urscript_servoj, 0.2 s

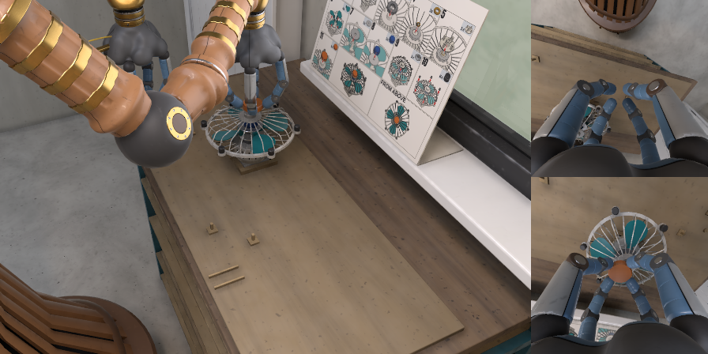R joints 14 33 -59 91 28 -106 -13, 631 23 187, 1 -1 -100, 46 89 0, 41, tips 0 -29 179, 31 -1 179, 0 32 179, -30 0 179. L joints 40 82 -130 129 -124 66 -109, 415 131 190, 0 0 -100, -87 49 0, 24, tips 0 22 179, 22 0 179, -1 -22 179, -22 0 179. Torso joints 573. Base. Camera 230 -881 819, 33 68 -65, 90 -43 0
servoj([0.2489, 0.5762, -1.0305, 1.5834, 0.4912, -1.8585, -0.2329]) # right
rq_move(201) # right
set_thumb([0.000, -0.029, 0.179]) # right
set_index([0.031, -0.001, 0.179]) # right
set_middle([0.000, 0.032, 0.179]) # right
set_ring([-0.030, 0.000, 0.179]) # right
servoj([0.6927, 1.4338, -2.2684, 2.2574, -2.1673, 1.1561, -1.9063]) # left
rq_move(224) # left
set_thumb([0.000, 0.022, 0.179]) # left
set_index([0.022, 0.000, 0.179]) # left
set_middle([-0.001, -0.022, 0.179]) # left
set_ring([-0.022, 0.000, 0.179]) # left
set_torso([0.573])
set_base([0.000, 0.000, 0.0000])

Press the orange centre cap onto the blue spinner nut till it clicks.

servoj([0.2241, 0.5725, -1.0314, 1.5442, 0.4856, -1.8151, -0.2351]) # right
rq_move(221) # right
set_thumb([0.000, -0.025, 0.178]) # right
set_index([0.027, -0.001, 0.178]) # right
set_middle([-0.001, 0.025, 0.176]) # right
set_ring([-0.023, 0.000, 0.177]) # right
set_base([0.000, 0.000, 0.0001])
